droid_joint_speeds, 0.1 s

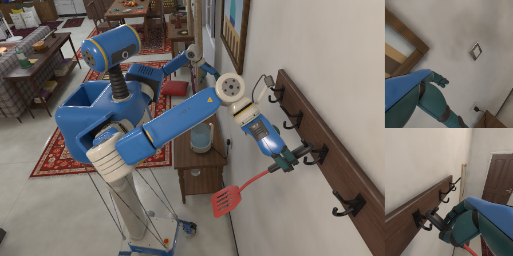R joints 125 79 -94 84 73 -85 117, 662 -378 1078, 64 15 -76, 22 -98 0, 18, tips 15 29 124, 21 62 125, 4 62 125. L joints -18 63 48 122 76 -90 7, 387 495 764, 0 0 -100, -100 0 0, 96, tips 15 12 123, 21 -106 124, 4 -106 125. Torso joints 932. Base. Camera 504 -796 1518, -14 74 -65, 99 15 -4

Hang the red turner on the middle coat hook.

[-0.02, -0.02, 0.00, 0.00, -0.01, 0.01, 0.02, 0.97, 0.000, 0.000, 0.000, 0.000, 0.000, 0.000, 0.000, 0.000, 0.000, 0.00, 0.00, 0.00, -0.01, 0.00, 0.00, -0.01, 0.00, 0.000, 0.000, 0.000, 0.000, 0.000, 0.000, 0.000, 0.000, 0.000, 0.000, 0.000, 0.000, 0.00]
